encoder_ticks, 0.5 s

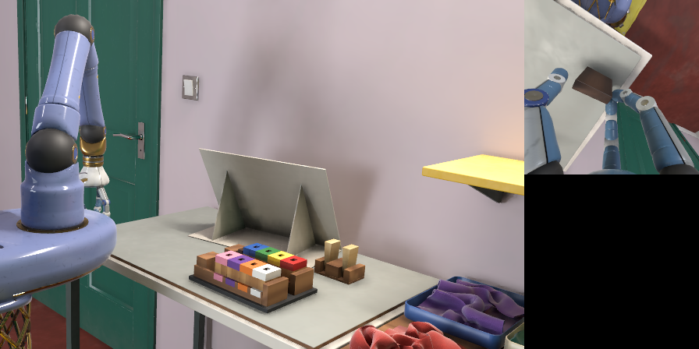R joints -45 31 -1 122 1 27 -45, 337 268 64, 0 0 -100, 2 100 0, 45, tips 0 -75 146, 7 4 147, -7 4 146. Torso joints 574. Base. Camera -636 -1270 574, 73 65 -20, 67 -74 6
1537,2400,2038,3435,2058,2354,1531,45,0,-75,146,7,4,147,-7,4,146,574,0,0,2048

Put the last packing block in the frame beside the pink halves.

1535,2400,2038,3437,2058,2352,1533,35,0,-61,148,7,4,146,-7,4,146,574,0,0,2048
